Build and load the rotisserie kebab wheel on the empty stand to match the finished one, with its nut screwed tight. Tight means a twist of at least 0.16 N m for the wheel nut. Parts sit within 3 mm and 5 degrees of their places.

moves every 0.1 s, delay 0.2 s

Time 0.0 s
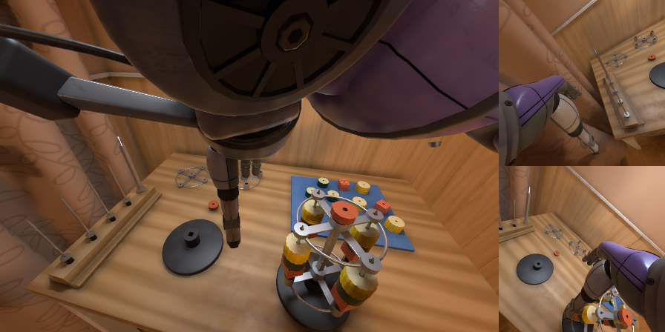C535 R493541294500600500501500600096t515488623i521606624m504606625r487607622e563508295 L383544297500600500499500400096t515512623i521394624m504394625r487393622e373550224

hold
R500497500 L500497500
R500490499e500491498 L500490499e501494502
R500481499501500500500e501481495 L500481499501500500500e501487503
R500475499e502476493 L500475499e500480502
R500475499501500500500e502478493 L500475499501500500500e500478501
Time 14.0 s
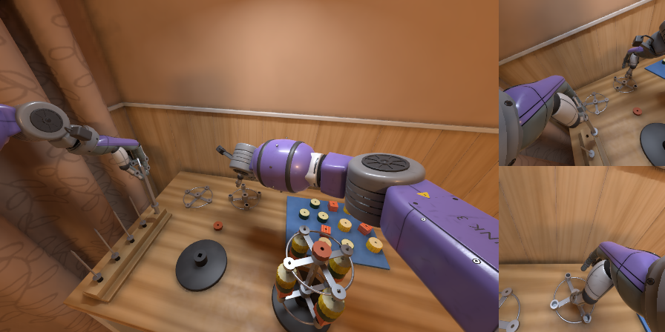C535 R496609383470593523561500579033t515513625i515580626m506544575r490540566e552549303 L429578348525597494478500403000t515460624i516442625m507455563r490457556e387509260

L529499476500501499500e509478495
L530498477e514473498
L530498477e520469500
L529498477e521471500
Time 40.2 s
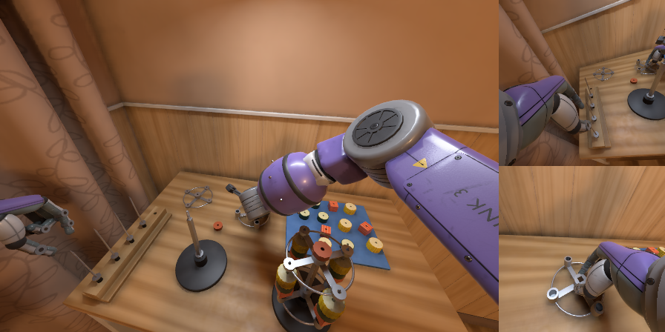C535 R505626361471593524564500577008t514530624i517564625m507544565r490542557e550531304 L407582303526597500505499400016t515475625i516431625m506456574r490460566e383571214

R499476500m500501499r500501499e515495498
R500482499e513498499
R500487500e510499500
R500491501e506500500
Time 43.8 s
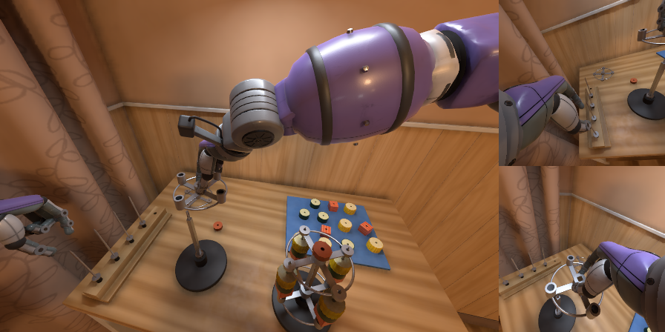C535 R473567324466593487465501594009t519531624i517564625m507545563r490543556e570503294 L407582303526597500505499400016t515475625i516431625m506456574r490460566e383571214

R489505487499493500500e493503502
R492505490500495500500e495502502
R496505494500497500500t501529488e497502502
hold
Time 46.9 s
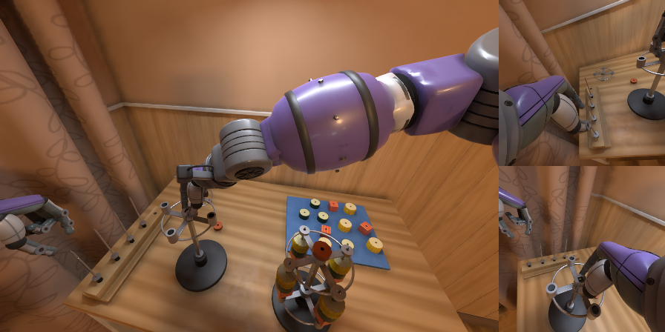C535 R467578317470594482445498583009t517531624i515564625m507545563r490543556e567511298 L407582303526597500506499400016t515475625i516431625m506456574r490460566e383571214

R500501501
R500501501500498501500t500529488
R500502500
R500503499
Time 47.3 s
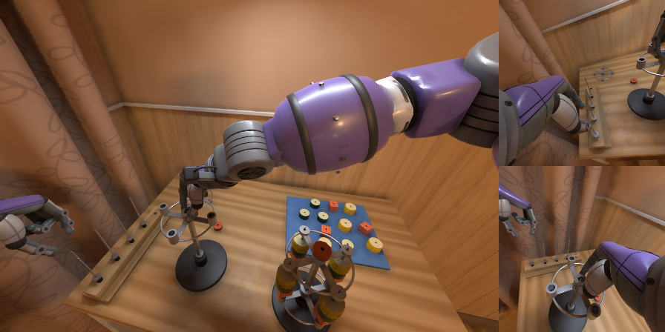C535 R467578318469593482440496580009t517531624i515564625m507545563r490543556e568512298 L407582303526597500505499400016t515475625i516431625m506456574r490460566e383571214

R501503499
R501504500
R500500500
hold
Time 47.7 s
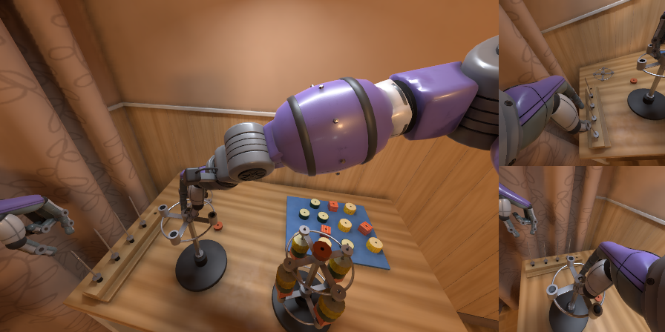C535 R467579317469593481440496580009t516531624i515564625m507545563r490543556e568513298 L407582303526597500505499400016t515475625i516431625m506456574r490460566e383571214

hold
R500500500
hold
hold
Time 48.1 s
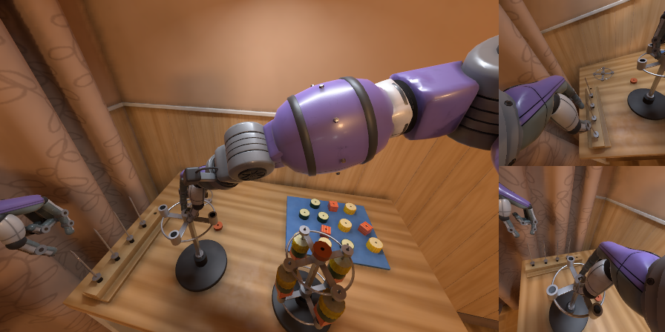C535 R467579317469593481440496580009t516530624i515564625m507545563r490543556e568512298 L407582303526597500506499400016t515475625i516431625m506456574r490460566e383571214

R501499500499503499500
R501498500498505499500
R500498500499504500500
hold
hold
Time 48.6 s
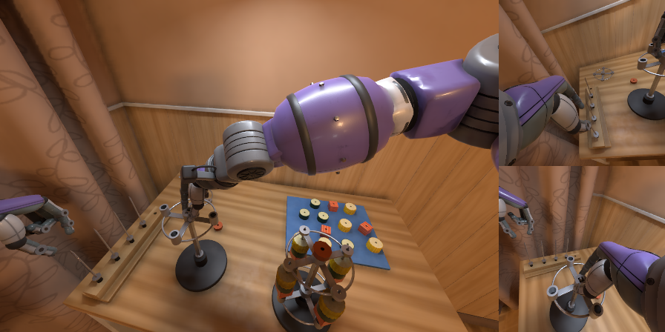C535 R467578317469593481444498583009t515530624i515564625m507545563r490543556e568512298 L407582303526597500506499400016t515475625i516431625m506456574r490460566e383571214

hold
R500500500
R500501500
R500502500
R500502500
R500502500
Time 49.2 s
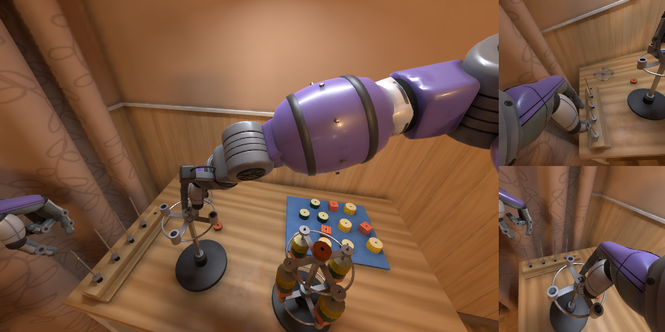C535 R467579317469593481445498583009t515530624i515564625m507545563r490543556e568512298 L407582303526597500506499400016t515475625i516431625m506456574r490460566e383571214

R500503500
R500504500
R500500500
hold
hold
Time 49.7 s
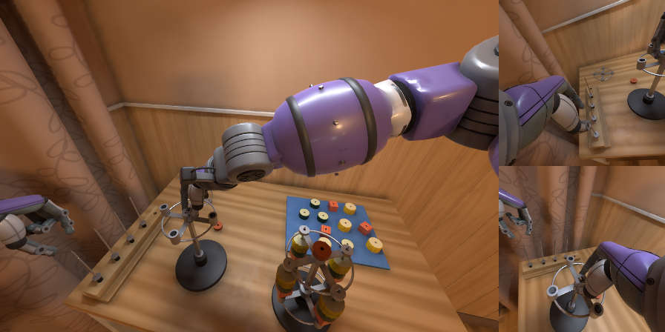C535 R467579318469593481445498583009t515530624i515564625m507545563r490543556e568512298 L407582303526597500506499400016t515475625i516431625m506456574r490460566e383571214

R500500500
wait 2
R499499500499501500500
R498498499498503500500
hold
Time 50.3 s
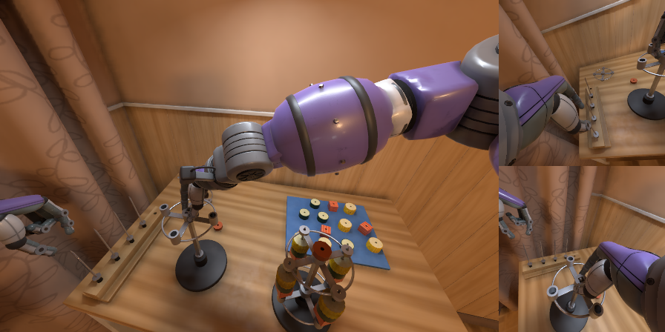C535 R467579317469593481445499584009t515530624i515564625m507545563r490543556e567512298 L407582303526597500506499400016t515475625i516431625m506456574r490460566e383571214

R500499500
hold
hold
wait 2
R499501500
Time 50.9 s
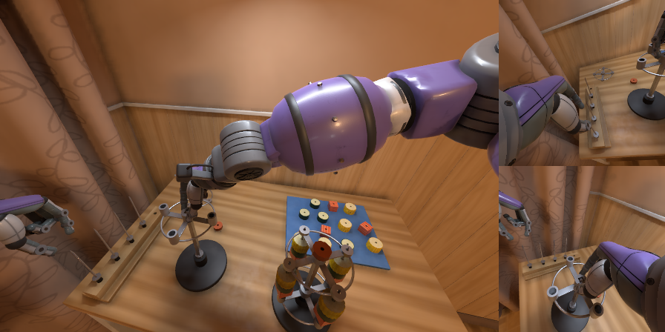C535 R467578317468593480447500585009t515530624i515564625m507545563r490543556e567512298 L407582303526597500506499400016t515475625i516431625m506456574r490460566e383571214

hold
R500502500
hold
R501502499
R501503499
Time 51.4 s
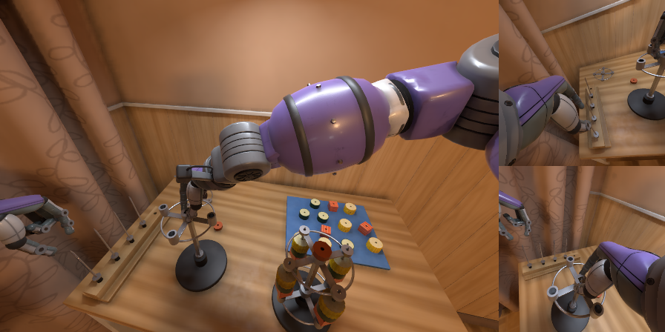C535 R466579317468593481447499585009t515530624i515564625m507545563r490543556e567513298 L407582303526597500506499400016t515475625i516431625m506456574r490460566e383571214

R500505500
R500500500
R500499500
hold
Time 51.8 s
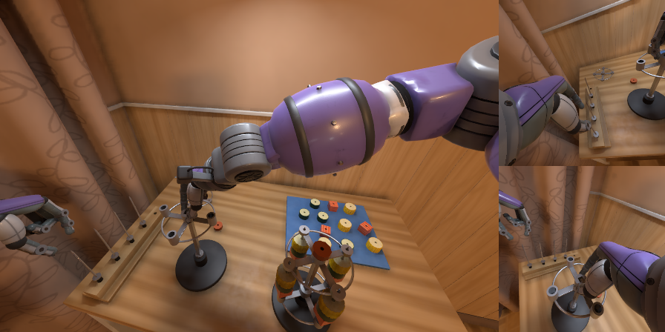C535 R467579317468593480447500585009t515530624i515564625m507545563r490543556e567513298 L407582303526597500506499400016t515475625i516431625m506456574r490460566e383571214

hold
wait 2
R501499500499500500500
R501499501
R501499501
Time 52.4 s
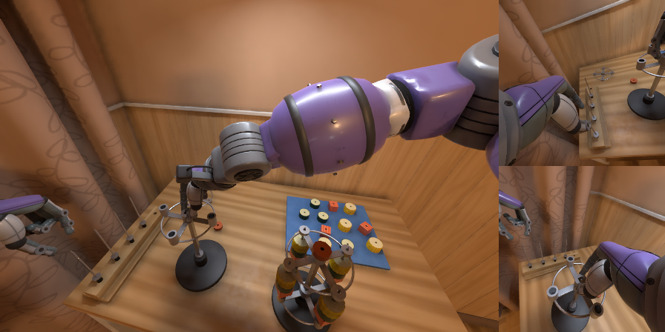C535 R467579317468593480447500585009t515530624i515564625m507545563r490543556e567512298 L407582303526597500506499400016t515475625i516431625m506456574r490460566e383571214

R501499500500500501500
R500499500
hold
hold
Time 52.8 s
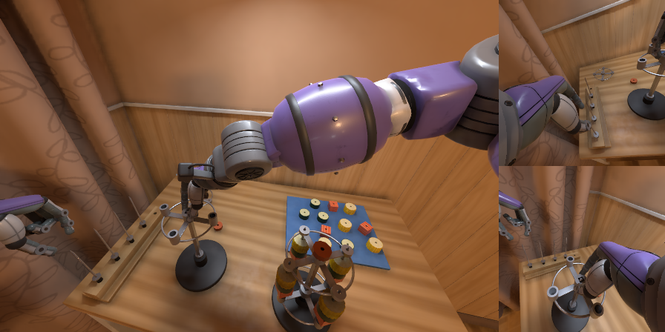C535 R467579317467592480447500585009t515530624i515564625m507545563r490543556e568513298 L407582303526597500505499400016t515475625i516431625m506456574r490460566e383571214

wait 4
R499500500
R499501500
R500501500
R501501500
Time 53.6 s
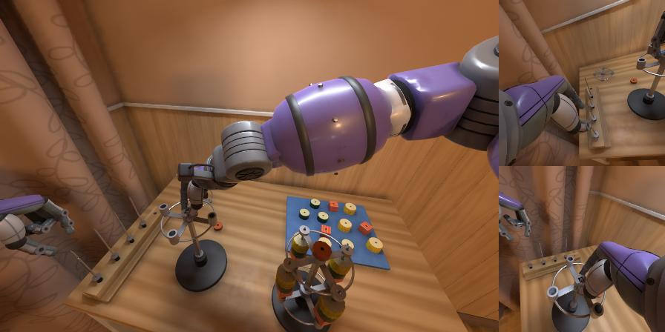C535 R467579317467592480447500585009t515530624i515564625m507545563r490543556e567513298 L407582303526597500506499400016t515475625i516431625m506456574r490460566e383571214

R500501500
R500501499
R500502500
R500503500
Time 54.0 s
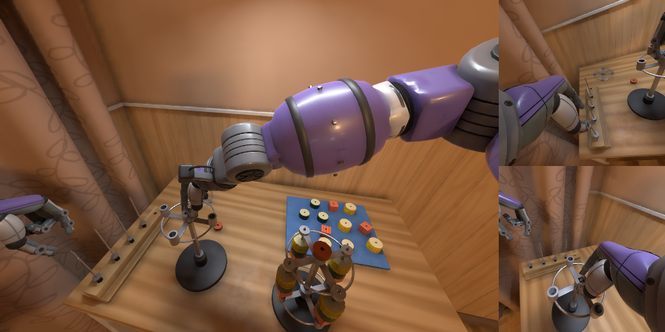C535 R467579317467592480447500585009t515530624i515564625m507545563r490543556e567513298 L407582303526597500506499400016t515475625i516431625m506456574r490460566e383571214

R500503500
R500504500
R500505500
R500505500
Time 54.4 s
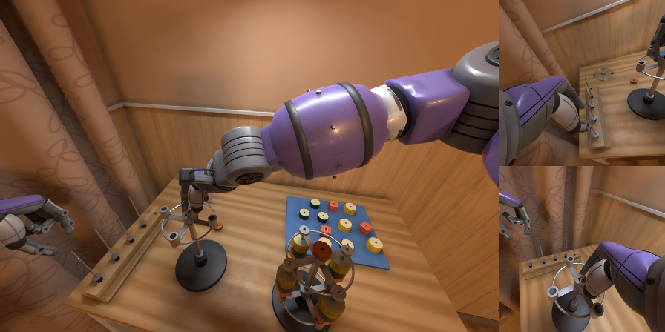C535 R467581317467592480447500585009t515530624i515564625m507545563r490543556e567515299 L407582303526597500506499400016t515475625i516431625m506456574r490460566e383571214

R500505500
R499505500
R499505500
R500505500
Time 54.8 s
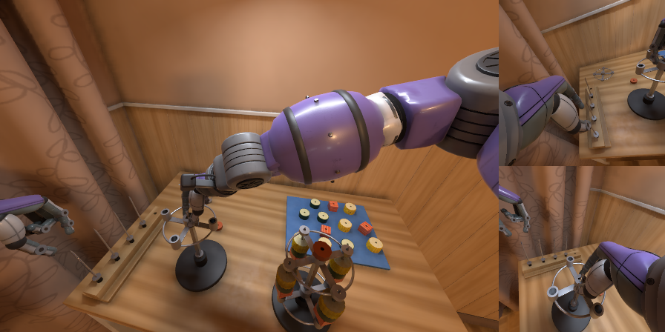C535 R467584317467592480447500585009t515530624i515564625m507545563r490543556e567516299 L407582303526597500506499400016t515475625i516431625m506456574r490460566e383571214

R500506500
R500506500
R500506500
R500506500
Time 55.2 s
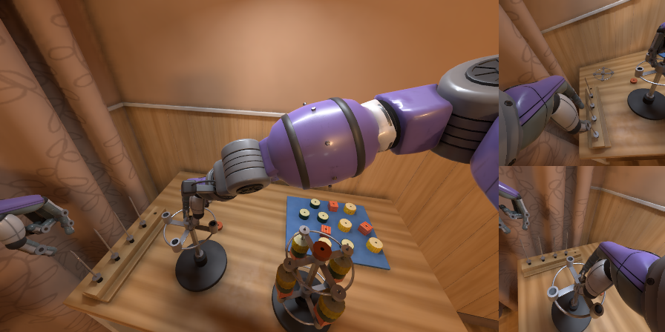C535 R466586317467592479447500585009t515530624i515564625m507545563r490543556e567518300 L407582303526597500506499400016t515475625i516431625m506456574r490460566e383571214

R501505500
R501505500
R500505500
R500505501
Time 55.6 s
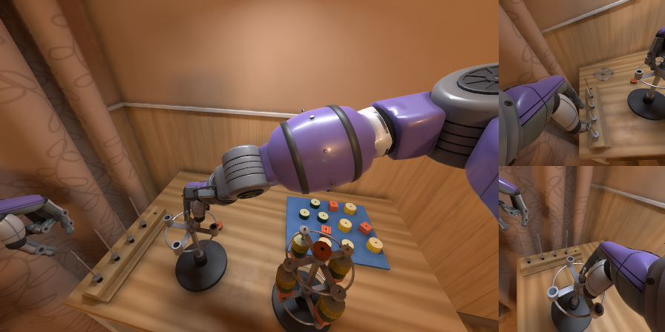C535 R467589317467592479447500585009t515530624i515564625m507545563r490543556e567520300 L407582303526597500506499400016t515475625i516431625m506456574r490460566e383571214

R500505500
R500504500
R500502500
hold
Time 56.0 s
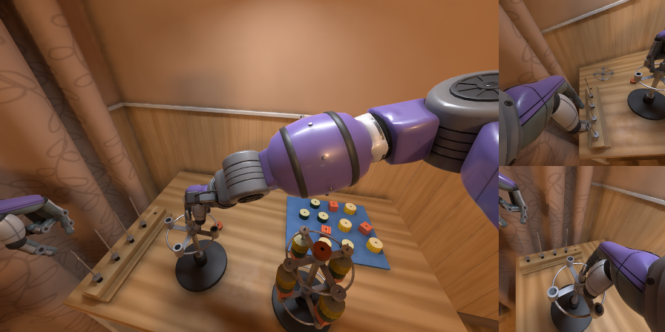C535 R467591317467592479447500585009t515530624i515564625m507545563r490543556e567522301 L407582303526597500506499400016t515475625i516431625m506456574r490460566e383571214

hold
Re496491499
Re491480497
Re488474496
Re486474495
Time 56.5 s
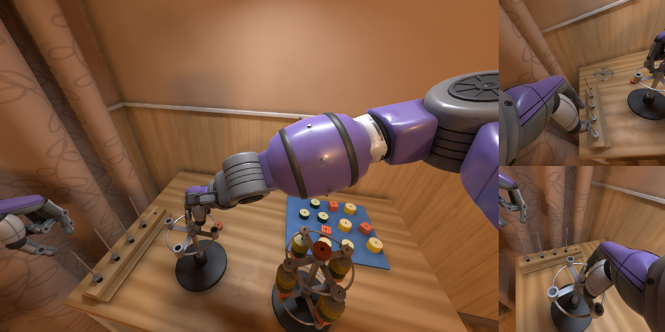C535 R467591317467592479447500585009t515530624i515564625m507545563r490543556e565518300 L407582303526597500505499400016t515475625i516431625m506456574r490460566e383571214

Re489481496
hold
hold
R501500500
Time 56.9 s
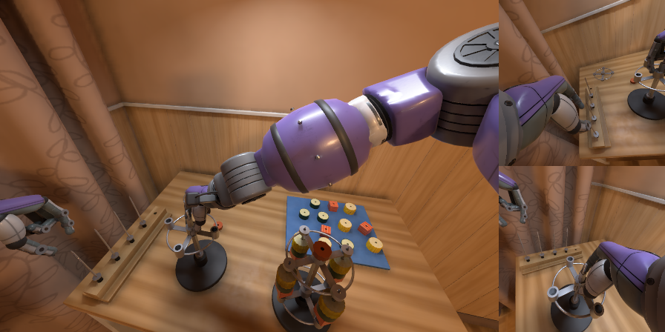C535 R467591317467592480447500585009t515530624i515564625m507545563r490543556e561511299 L407582303526597500505499400016t515475625i516431625m506456574r490460566e383571214

hold
hold
hold
R500501500
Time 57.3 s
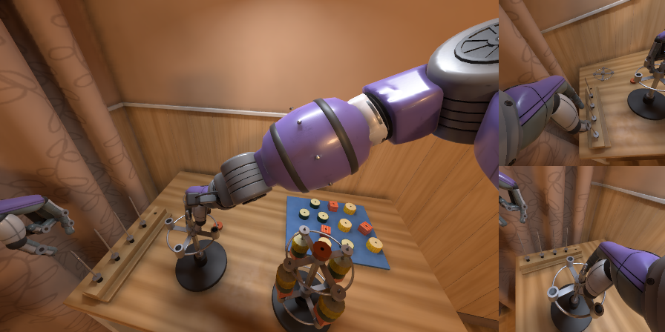C535 R467591317467592480447500585009t515530624i515564625m507545563r490543556e561511299 L407582303526597500506499400016t515475625i516431625m506456574r490460566e383571214

R500503500
R500505500
R500506500
R500505500
R500505499
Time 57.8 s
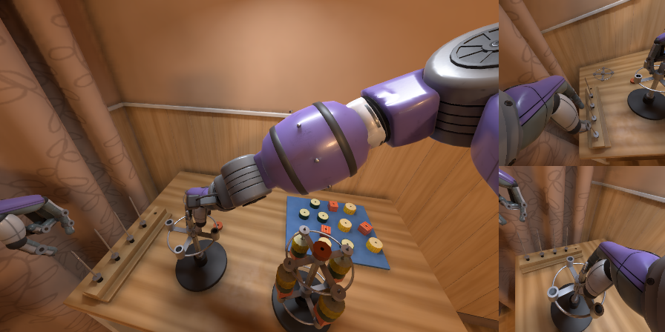C535 R467593317467592480447500585009t515530624i515564625m507545563r490543556e561513300 L407582303526597500506499400016t515475625i516431625m506456574r490460566e383571214

R500506499
R500506500
R500505501
R500505500
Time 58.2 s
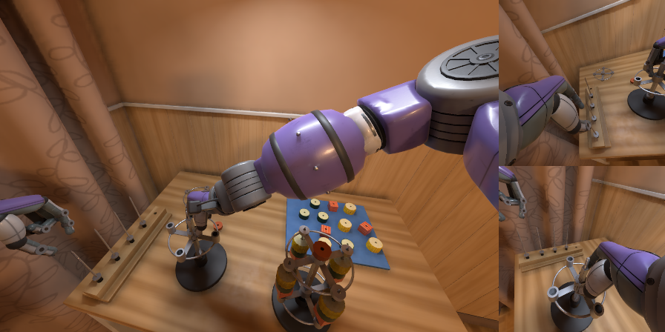C535 R467596317467592479447500585009t514530624i515564625m507545563r490543556e561516300 L407582303526597500506499400016t515475625i516431625m506456574r490460566e383571214

R500505499
R500505500
R500506500
R501506500
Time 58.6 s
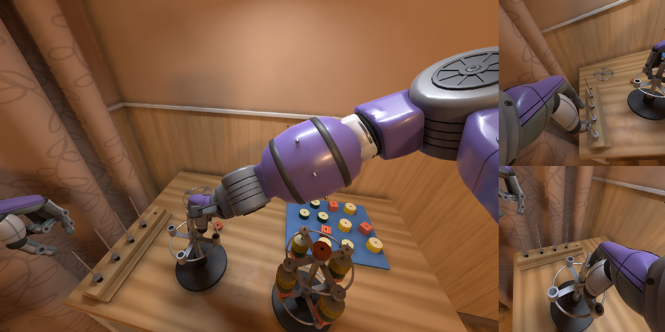C535 R467598317467592480447500585009t514530624i515564625m507545563r490543556e561518301 L407582303526597500506499400016t515475625i516431625m506456574r490460566e383571214

R501505500
R500505500
R500505500
R500505500
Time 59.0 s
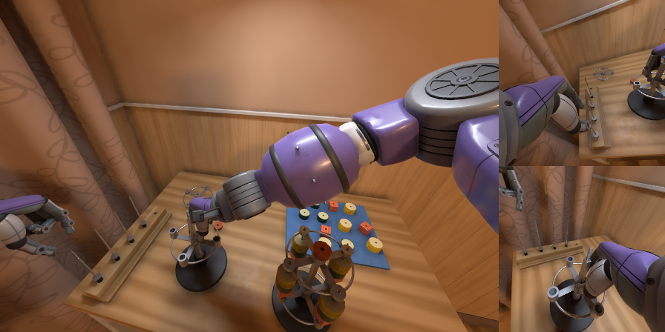C535 R467601317467592480447500585009t514530624i515564625m507545563r490543556e562521302 L407582303526597500506499400016t515475625i516431625m506456574r490460566e383571214

R500505500
R500505500
R500505500
R500505500
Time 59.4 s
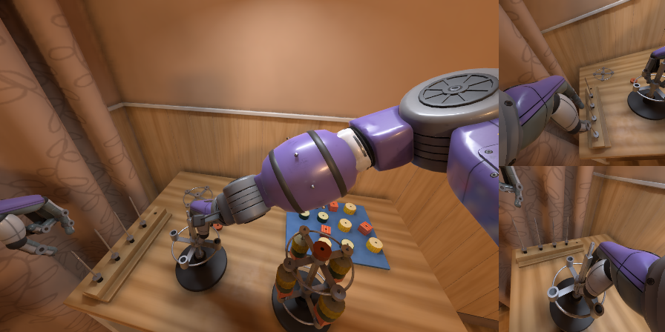C535 R467603317467592480447500585009t514530624i515564625m507545563r490543556e562523302 L407582303526597500506499400016t515475625i516431625m506456574r490460566e383571214

R500505500
R499505500
R499504500
R500501500
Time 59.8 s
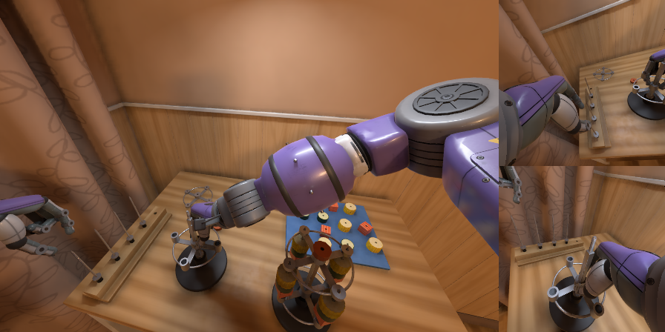C535 R467605317467592480447500585009t514530624i515564625m507545563r490543556e561526302 L407582303526597500506499400016t515475625i516431625m506456574r490460566e383571214

hold
hold
hold
R500501500
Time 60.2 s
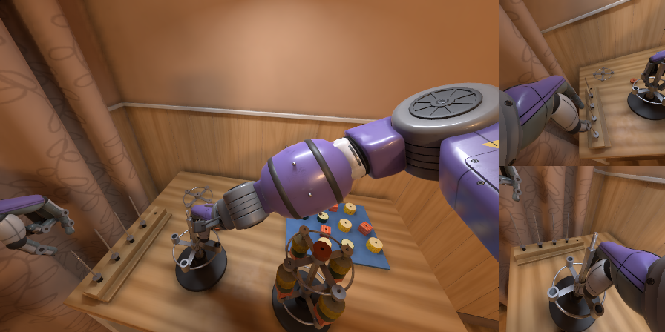C535 R467606317467592480447500585009t514530624i515564625m507545563r490543556e561526303 L407582303526597500506499400016t515475625i516431625m506456574r490460566e383571214

R500503499
R500505499t504530487i506471487
R500505500
R500506501
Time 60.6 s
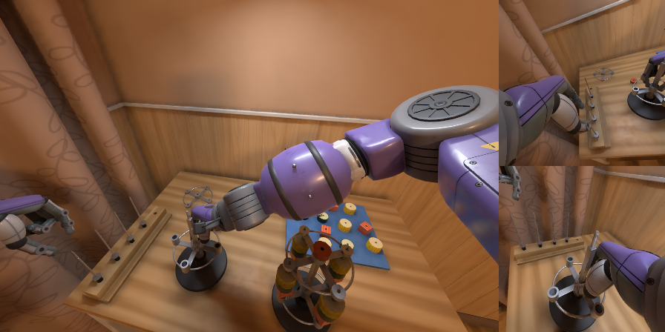C535 R467608317467592480447500585009t514530624i515564625m507545563r490543556e561527303 L407582303526597500506499400016t515475625i516431625m506456574r490460566e383571214

R500506500e497502501
R500506500
R500505501
R500505501
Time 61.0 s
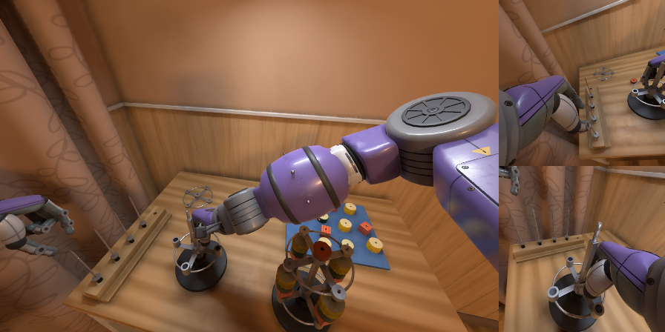C535 R466610317467592479447500585009t514530624i515564625m507545563r490543556e561529303 L407582303526597500506499400016t515475625i516431625m506456574r490460566e383571214

R500506500
R500506500
R500505500
R500503500
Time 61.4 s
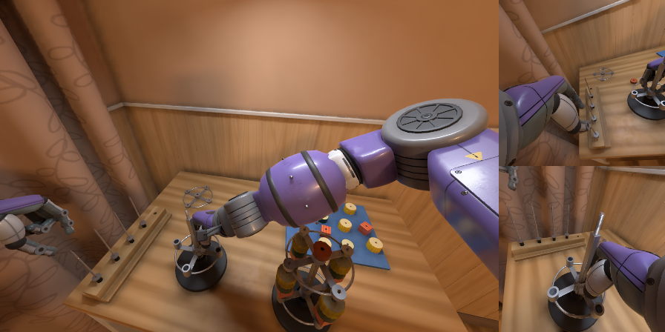C535 R466613317467592479447500585009t514530624i515564625m507545563r490543556e561531303 L407582303526597500506499400016t515475625i516431625m506456574r490460566e383571214

R500503500
R500503500
R501503500
R501503500
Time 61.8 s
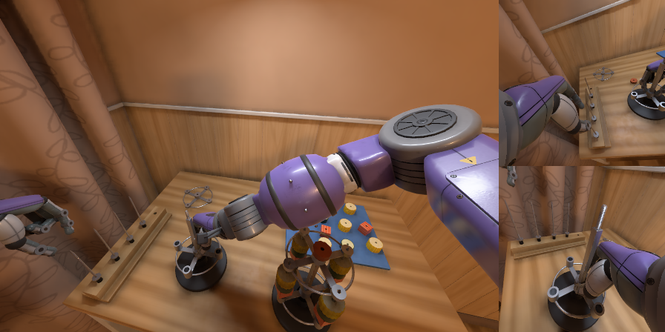C535 R466614317467592480447500585009t514530624i515564625m507545563r490543556e561533303 L407582303526597500506499400016t515475625i516431625m506456574r490460566e383571214

R500502500
R500502500
R500503500
R500504500
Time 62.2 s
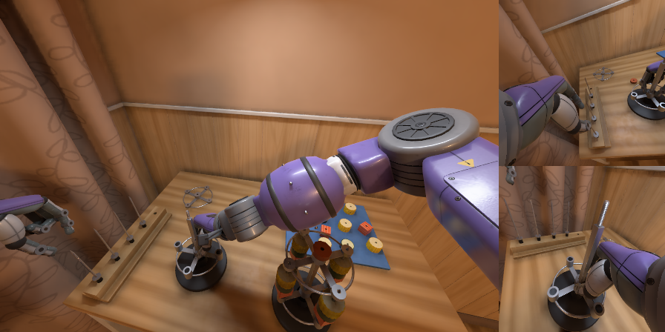C535 R467615317467592480447500585008t515531624i515564625m507545563r490543556e561534303 L407582303526597500505499400016t515475625i516431625m506456574r490460566e383571214

R500505500
R500500500
hold
R500500500
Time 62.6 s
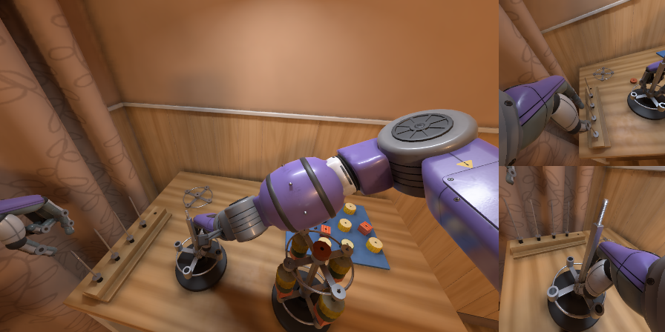C535 R467615318467592480447500585009t515530624i515564625m507545563r490543556e561534304 L407582303526597500506499400016t515475625i516431625m506456574r490460566e383571214

hold
hold
hold
Rt502519494i503482494
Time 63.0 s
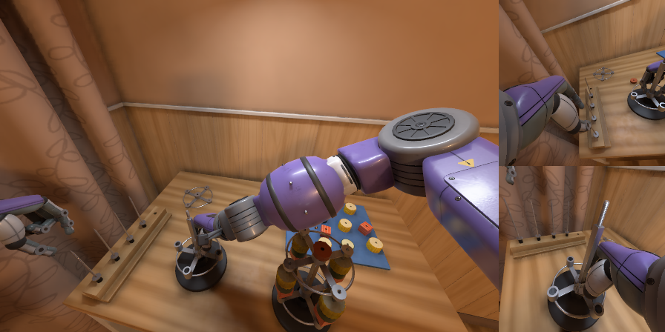C535 R467615317467592480447500585009t515530624i515564625m507545563r490543556e561533303 L407582303526597500505499400016t515475625i516431625m506456574r490460566e383571214

Rt500503499i500497499
Rt500499500i500501500
Rt500499500i500501500
R500501500t500499500i500501500
Rt500498500i500502500
Rt500492500i500507500m500500502r500499503
Rt500489500i500511500m500499507r500498506
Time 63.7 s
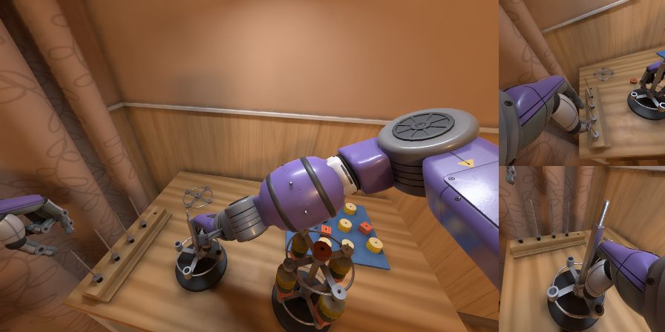C535 R467615317467592480447500585013t515527624i515567625m507545563r490543556e561534303 L407582303526597500506499400016t515475625i516431625m506456574r490460566e383571214

Rt500492500i500507500m500498508r500497507
Rm500499507r500499506
Rm500500504r500500504
hold
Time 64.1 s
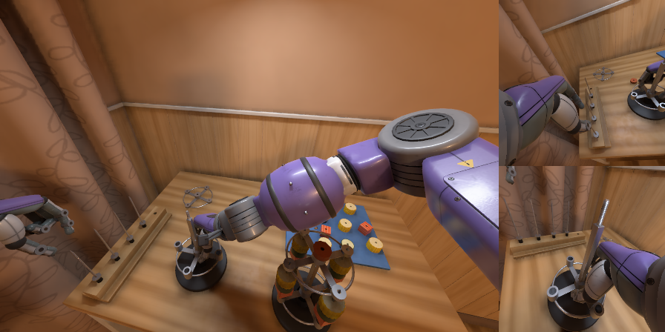C535 R467615317467592480447500585026t515518624i515576625m507543571r490540562e561534303 L407582303526597500506499400016t515475625i516431625m506456574r490460566e383571214

Rm500500502
Rr500500501
R501498500
R502495501
R504491502
R507487504
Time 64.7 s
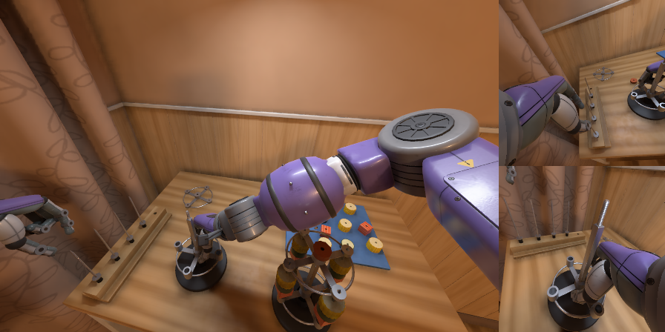C535 R467614317467592480447500585027t515517624i515576625m507543574r490540566e561533303 L407582303526597500506499400016t515475625i516431625m506456574r490460566e383571214

R509484505
R510480506
R512476508
R515471510
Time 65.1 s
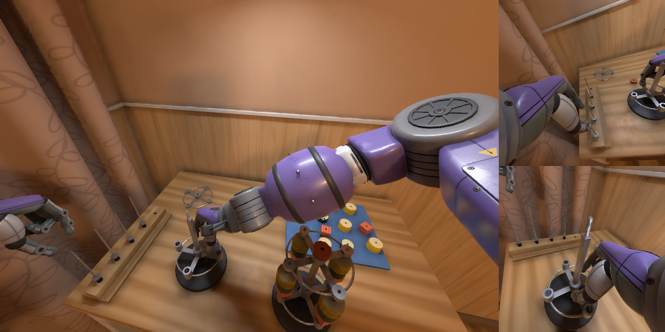C535 R470608319467592480447500585027t515517624i515576625m507543574r490540566e564525302 L407582303526597500505499400016t515475625i516431625m506456574r490460566e383571214

R517470511
R518471513
R519472514
R520471515e500461482
